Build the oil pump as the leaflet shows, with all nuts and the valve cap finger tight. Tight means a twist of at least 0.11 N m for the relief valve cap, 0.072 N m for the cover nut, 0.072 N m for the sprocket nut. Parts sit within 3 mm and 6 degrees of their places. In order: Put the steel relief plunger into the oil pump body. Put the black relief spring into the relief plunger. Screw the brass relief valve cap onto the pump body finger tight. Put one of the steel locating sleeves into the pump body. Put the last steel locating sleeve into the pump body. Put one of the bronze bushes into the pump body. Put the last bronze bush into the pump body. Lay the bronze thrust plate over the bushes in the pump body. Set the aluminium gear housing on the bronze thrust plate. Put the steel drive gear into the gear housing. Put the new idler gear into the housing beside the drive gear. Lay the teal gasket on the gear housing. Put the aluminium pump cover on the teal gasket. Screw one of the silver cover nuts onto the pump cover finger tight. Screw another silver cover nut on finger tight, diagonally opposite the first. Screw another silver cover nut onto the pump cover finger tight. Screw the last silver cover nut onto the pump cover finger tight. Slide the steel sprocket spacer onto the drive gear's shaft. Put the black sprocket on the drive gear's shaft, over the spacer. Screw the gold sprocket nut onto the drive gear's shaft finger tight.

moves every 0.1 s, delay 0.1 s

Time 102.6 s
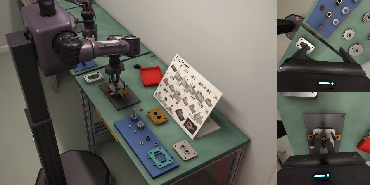C540 R461810639499600500582501557020e487707578 L418780704500600500542500591110e349686712

hold
hold
hold
hold
R500499497
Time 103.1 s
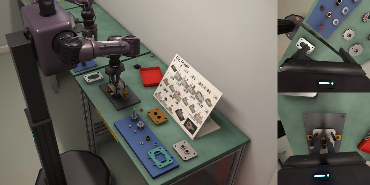C540 R461810639499600500582501557020e487707578 L418780704500600500542500591110e349686712

hold
hold
hold
hold
R499500499500500499500
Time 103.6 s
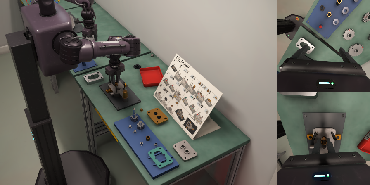C540 R461810639499600500582501557020e487707578 L418780704500600500542500591110e349686712

R500502499
R500504499
R500505499
R500505499
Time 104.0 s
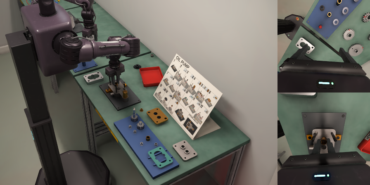C540 R461812639500600500582500557020e486708579 L418780704500600500542500591110e349686712

R499505498
R499505498
R500505498
hold
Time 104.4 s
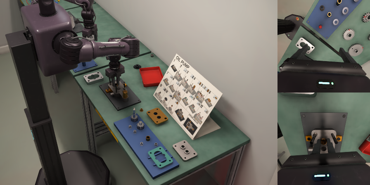C540 R461814639500600500582500557020e486709579 L418780704500600500542500591110e349686712

hold
R499500498500500500510
hold
hold
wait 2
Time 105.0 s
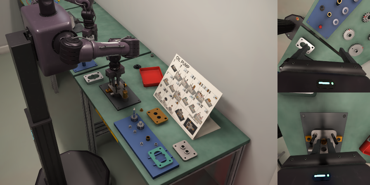C540 R461814639500600500582500557030e486710579 L418780704500600500542500591110e349686712

R500494499
R500487499
R500476498
R500467495
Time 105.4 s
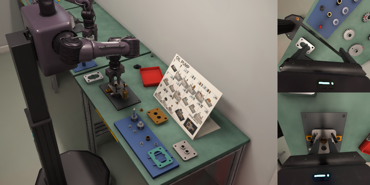C540 R461811639500600500582500557030e487707578 L418780704500600500542500591110e349686712

R505466488
R509470478
R514479466e516484469
R519489456e516487461
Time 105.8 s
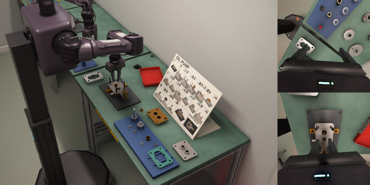C540 R463798634500600500582500557030e491701572 L418780704500600500542500591110e349686712

R522496450
R522499448500501500503
R522499448
R522499448
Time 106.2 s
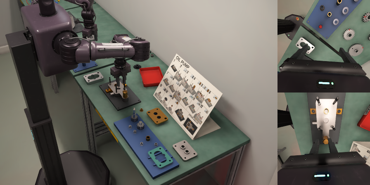C540 R474795611500600500582500557030e498696544 L418780704500600500542500591110e349686712

R522499448e498490448
R522499448500501500500
R522499449
R523499448
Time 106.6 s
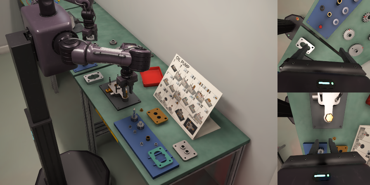C540 R484795588500600500583500556033e495693519 L418780704500600500542500591110e349686712

R523501448
R522502449500501499503
R522506449
R522509449499501500500e477499468
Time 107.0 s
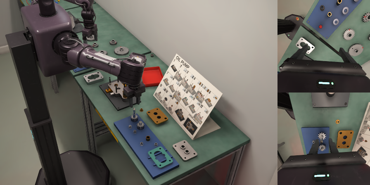C540 R493795568500600501583499555033e487692502 L418780704500600500542500591110e349686712

R521513450e478499472
R521515452
R520517454500501500500
R518517458
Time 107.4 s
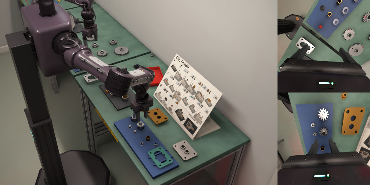C540 R502801546500600500584500555036e476693488 L418779704500600500542500591110e349686712

R514517466
R510516476
R505512487
R501508496
